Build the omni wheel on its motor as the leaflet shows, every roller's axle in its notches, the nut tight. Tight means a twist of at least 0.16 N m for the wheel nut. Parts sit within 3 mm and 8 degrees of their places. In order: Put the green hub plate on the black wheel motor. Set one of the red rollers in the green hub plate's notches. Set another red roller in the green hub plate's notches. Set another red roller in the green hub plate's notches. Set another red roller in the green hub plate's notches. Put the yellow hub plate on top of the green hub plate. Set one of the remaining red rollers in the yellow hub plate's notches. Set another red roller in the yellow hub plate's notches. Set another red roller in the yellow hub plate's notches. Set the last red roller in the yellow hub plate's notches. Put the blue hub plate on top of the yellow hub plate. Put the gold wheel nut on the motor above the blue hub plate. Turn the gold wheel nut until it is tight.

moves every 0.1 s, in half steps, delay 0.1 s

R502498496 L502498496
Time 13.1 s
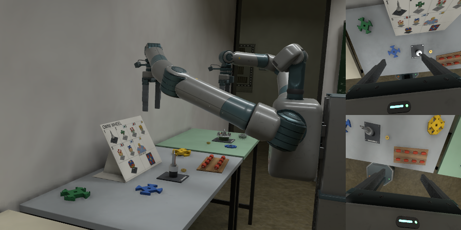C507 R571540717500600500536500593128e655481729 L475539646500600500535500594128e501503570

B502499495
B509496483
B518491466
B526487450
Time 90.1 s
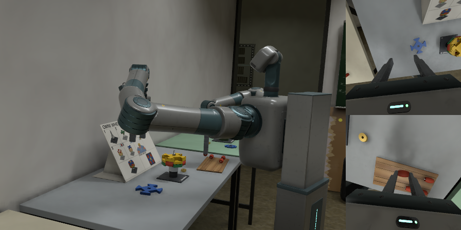C507 R550609731500600501514499599039e626526766 L464565594500600500539500592074e471528515

R440452395498472501500
R440452395498474501500e397464461
R440456395500474500500
R439456393500472500500
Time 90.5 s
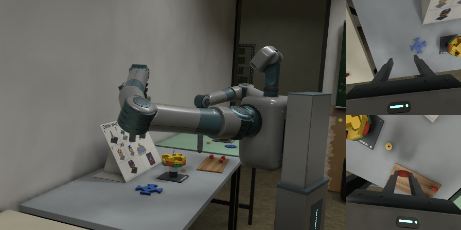C507 R540600713500600500498500600039e608520761 L464565594500600500539500592074e471528515

R439460393498472501500
R439460393498472501500
R440466395498474501500e404480437
R441470397498474501500e403482430
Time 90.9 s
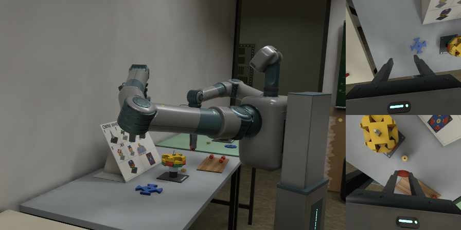C507 R528593695501600500481500598039e590515752 L464565594500600500539500592074e471528515

R446480406498476501500e418486436
R455490419498480501500e427500442
R467504442500484503500e449504458
R481514464e465512473
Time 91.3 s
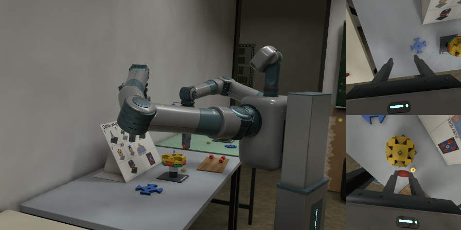C507 R517589676501600500466500594039e573512738 L464565593500600500539500592074e471528515

R491520482501494502500
R500518493500498500500
R503514498
hold
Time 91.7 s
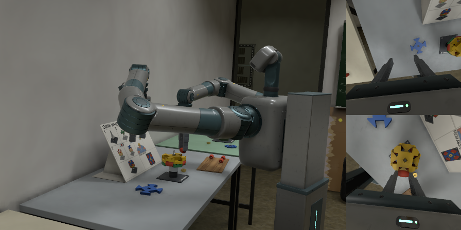C507 R515592673500600500463500593039e570514737 L464565594500600500539500592074e471528515

hold
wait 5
R503500500
R503502500
R503506500
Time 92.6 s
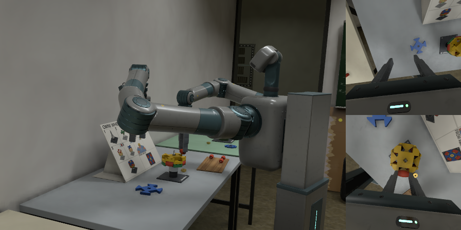C507 R515593673500600500463500593039e570515737 L464565594500600500539500592074e471528515

R503510500
R503514500
R503516500
R503514500
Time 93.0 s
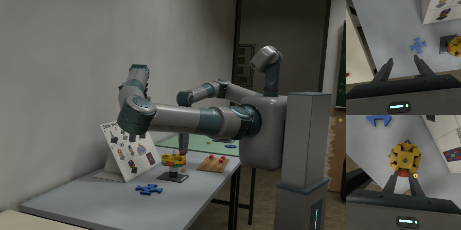C507 R515595673500600500463500593039e570516737 L464565594500600500539500592074e471528515

R504514499
R504510499
R504508499
hold
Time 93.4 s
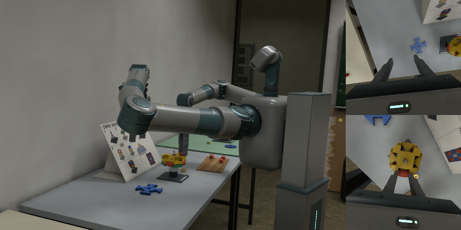C507 R516598673500600500463500593039e570518737 L464565594500600500539500592074e471528515

hold
hold
hold
R503498500500500500514
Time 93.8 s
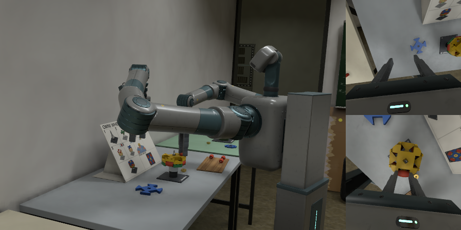C507 R516598673500600500463500593039e570518737 L464565594500600500539500592074e471528515

R503498500500500500513
hold
hold
hold
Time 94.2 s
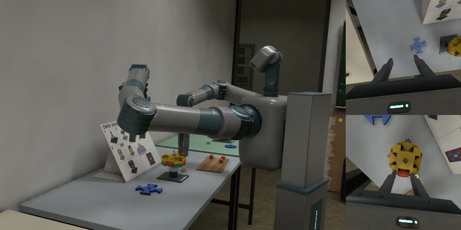C507 R516598673501600500463500593052e570518737 L464565594500600500539500592074e471528515

R503490500
R504480502
R511468512498504501500
R524460522498508501500
R542462544500514500500
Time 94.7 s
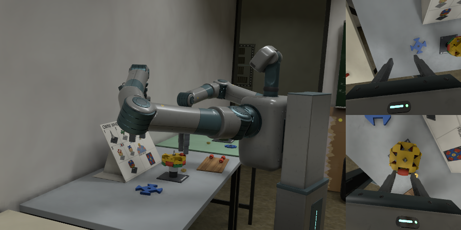C507 R516595674500600500464500593052e570517738 L464565594500600500539500592074e471528515

R558472562500518500500
R572488578500522500500e584490560
R581502587500524500500e595498564
R585512592500526500500e601506563
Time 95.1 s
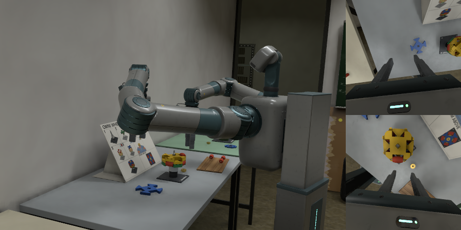C507 R526591685500600500474500597052e581514746 L464565594500600501539500592074e471528515

R585518592500526500500e604516560
R585524592502526499500e610518558
R585528592502524499500e610522551
R585530592502524499500e613526546
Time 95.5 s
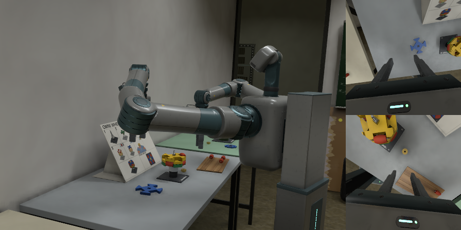C507 R540595701499600500490500599052e600515757 L464565594500600500539500592074e471528515

R584532590499524498500e617528541
R584534590499526498500
R584536590500526500500
R582538588502526499500
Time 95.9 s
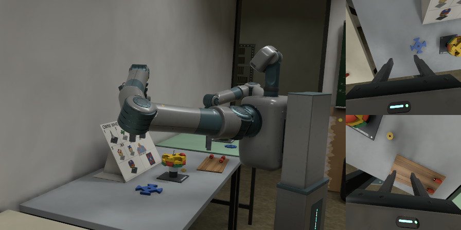C507 R556601718500600499507501600052e626521766 L464565594500600501539500592074e471528515

R581540587502526499500
R578542582502524499500e605528507
R572544578502522499500
R560540565502520499500
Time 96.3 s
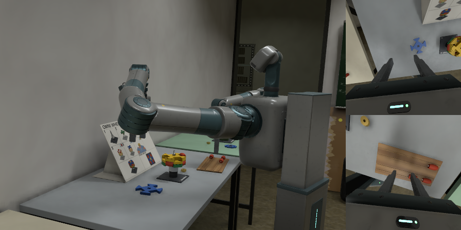C507 R568608731500600500520500598052e641526767 L464565594500600500539500592074e471528515

R548536552500516500500
R531528532500512500500
R519520519
R509510508
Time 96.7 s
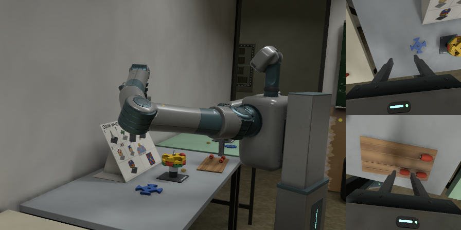C507 R576614740500600499529501596052e654530767 L464564594500600500539500592074e471528515

hold
hold
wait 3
R500498497
hold
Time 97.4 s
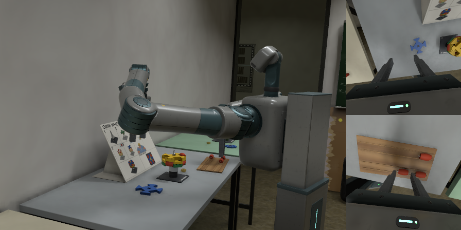C507 R576615741500600500529500596052e655531767 L464565594500600500539500592074e471528515

hold
hold
R502506499
R503514498500502500500
R503524498
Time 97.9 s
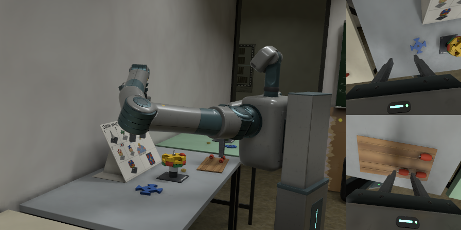C507 R576615740500600500529500596052e655531767 L464565594500600500539500592074e471528515

R503528498
R503526498
R503520500
hold
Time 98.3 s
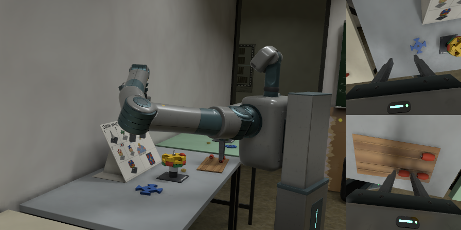C507 R576620740501600500530500595052e654534767 L464565594500600500539500592074e471528515

hold
R502500499
R502500499501500502460
R502500499501500502460
R502498499500500500460
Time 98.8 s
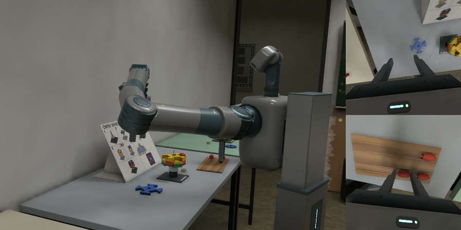C507 R576621740500600500530500595052e654534767 L464565594500600500539500592074e471528515

R502498499500500500500
hold
R502500499500500500490
R502498499500500500490
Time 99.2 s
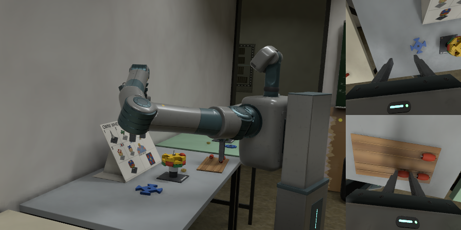C507 R576621740500600500530500595039e654534767 L464565594500600500539500592074e471528515

R500490497500502500490
R496480495500504500500
R485466486500508500500
R471454474500512500500e458468501
R449444458500520500500
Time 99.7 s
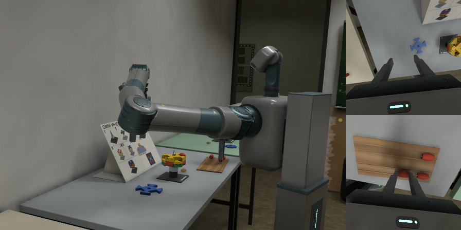C507 R575619739500600500532500595039e653533767 L464565594500600500539500592074e471528515

R431440444500524500500
R417442432500528500500
R411448426500530500500
R407450424498532501500
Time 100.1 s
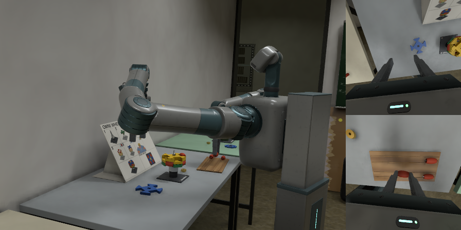C507 R562608729501600500546500589039e634525767 L464565594500600500539500592074e471528515

R406454423498532501500e375462475
R405456421498532501500
R405460421500532500500
R405462421501532502500
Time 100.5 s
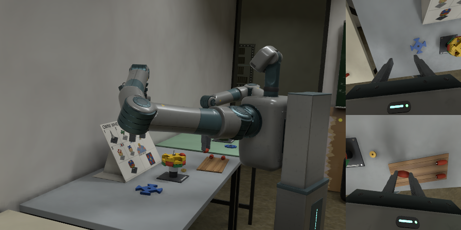C507 R548601718501600500561500579039e618520764 L464564594500600500539500592074e471528515

R405462421500530503500e385470448
R405464421500530503500
R405466421500530503500
R404468420498532501500
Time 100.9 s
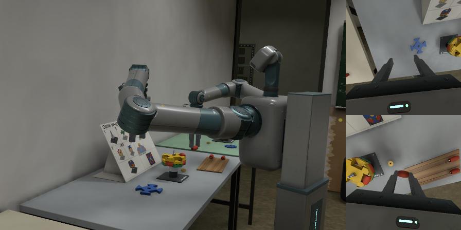C507 R531595704501600500575499567039e597515755 L464565594500600500539500592074e471528515

R404470420498532501500
R405476421498530501500e401484424
R408482426501528502500
R423492435501524502500
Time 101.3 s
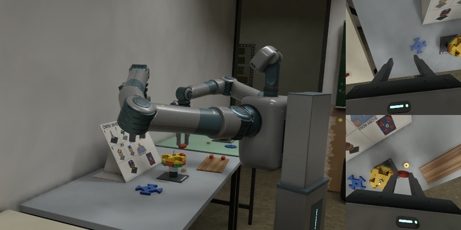C507 R511589689501600500587499549039e575511739 L464565594500600500539500592074e471528515

R439502448500522503500
R460512465500516503500
R476520481
R491520492
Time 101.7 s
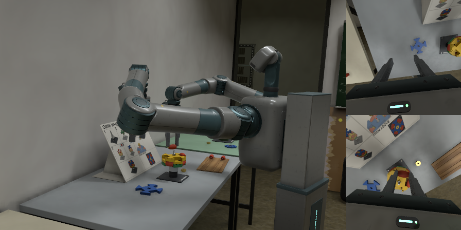C507 R501590681501600500592499539039e567511733 L464565594500600500539500592074e471528515

R499516498
R502508499
hold
hold
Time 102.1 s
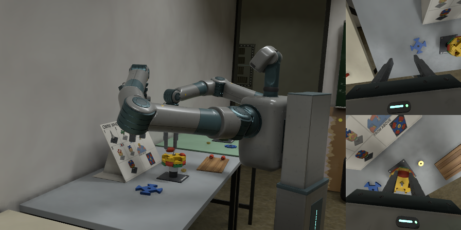C507 R499593679500600500593500538039e566513731 L464565594500600500539500592074e471528515

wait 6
R504498502
hold
hold
hold
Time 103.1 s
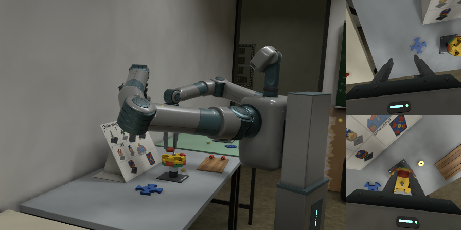C507 R499593680500600500593500538039e566513732 L464565594500600500539500592074e471528515

hold
R504500502
R504502502500502500500
R504506502
R503508500
R503512500
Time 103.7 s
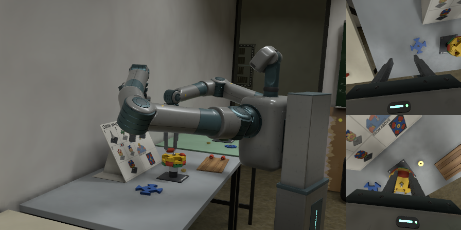C507 R500594680500600500593500537039e566513732 L464565594500600500539500592074e471528515

R503516500
R503516500
R502514499
R502510499
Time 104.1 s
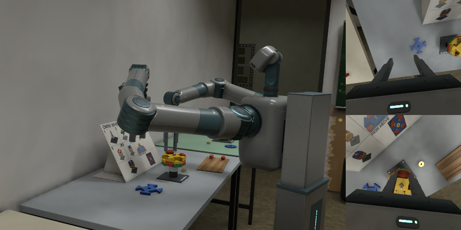C507 R500597680501600500593499537039e565515732 L464565594500600500539500592074e471528515

R503506500
R503504500
hold
hold
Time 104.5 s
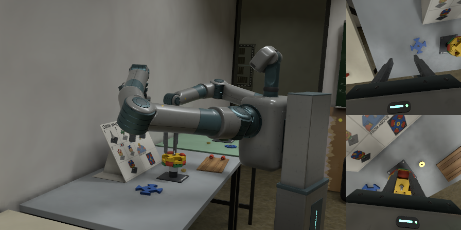C507 R500598680500600500593500537039e565516732 L464565594500600500539500592074e471528515

hold
R503498500500500500514
R503498500500500500513
hold
hold
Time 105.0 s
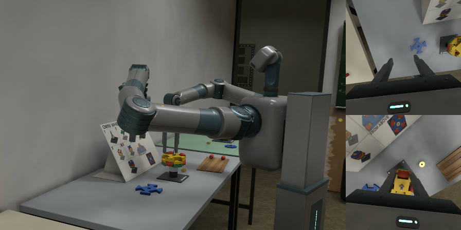C507 R499598680500600500593500537053e565516732 L464565594500600500539500592074e471528515

R503494500
R503486500
R508472507501498502500
R516458515501494502500
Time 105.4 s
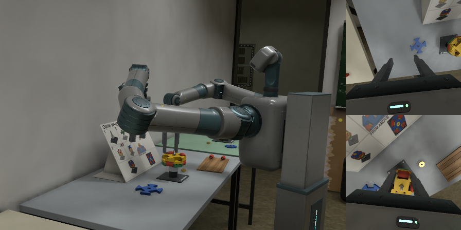C507 R500598680501600500593500537052e565516732 L464565594500600500539500592074e471528515

R530454535500486500500
R547458557500480500500e552480544
R562472578500476500500e571486559
R575486591500474500500
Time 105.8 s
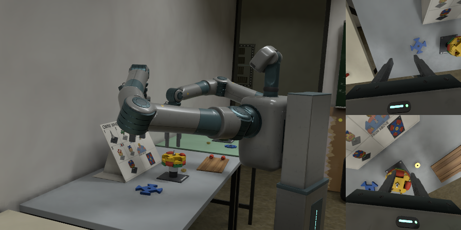C507 R503591685500600500590500543052e571512736 L464565594500600501539499592074e471528515

R581502600499472498500
R582512601499470498500
R582518601500470500500
R582522601500470500500e598524559
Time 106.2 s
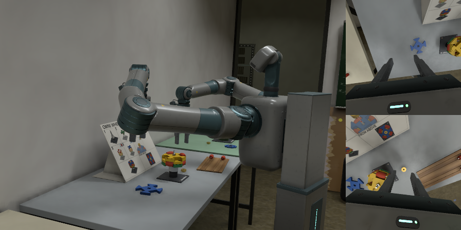C507 R516590701500600500582500558052e587513749 L464565594500600500539500592074e471528515

R582524601502470499500e598522552
R582526601502472499500e599524547
R581528600502472499500e598530542
R581530600500472500500e599532537
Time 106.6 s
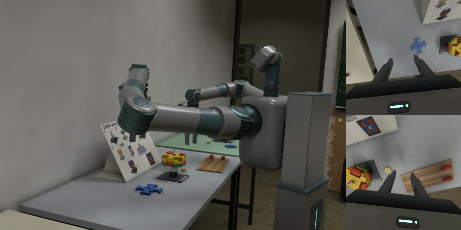C507 R532595721500600500568500573052e609518761 L464565594500600501539500592074e471528515

R580534598500470500500e601534533
R580536598500470500500e602532527
R578536599502470499500
R578538599502472499500
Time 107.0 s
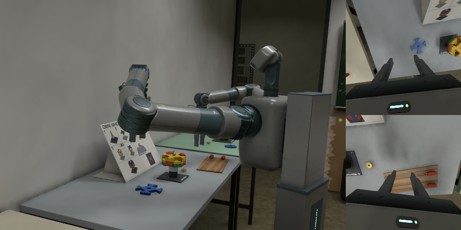C507 R545601738499600499554501584052e628524766 L464565594500600500539500592074e471528515

R576542596502472499500
R574544590502472499500
R565544579502474499500
R553538565501478502500e556520501
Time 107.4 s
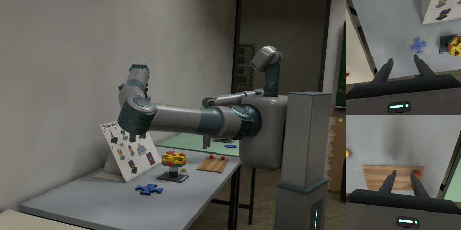C507 R556608753500600499541500591052e639529768 L464565594500600500539500592074e471528515

R538532549500484500500
R525524531
R513516515502494499500
R506506505
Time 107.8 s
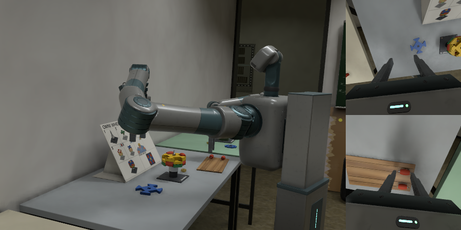C507 R564614762500600499531501595052e647532768 L464564594500600500539500592074e471528515

hold
hold
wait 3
R499498498
hold
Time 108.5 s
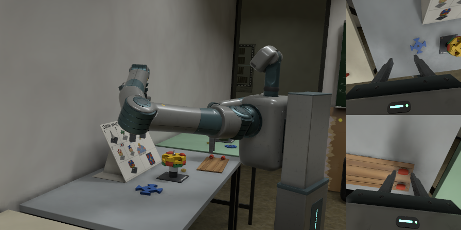C507 R564615763500600500529500596052e648532768 L464565594500600500539500592074e471528515

hold
hold
R502506499
R503514498
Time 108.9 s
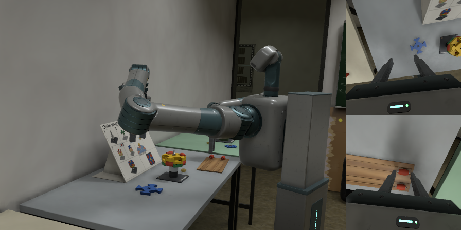C507 R564615763500600500529500596052e648532768 L464565594500600500539500592074e471528515

R503524498
R502528499
R503526500
R503520500
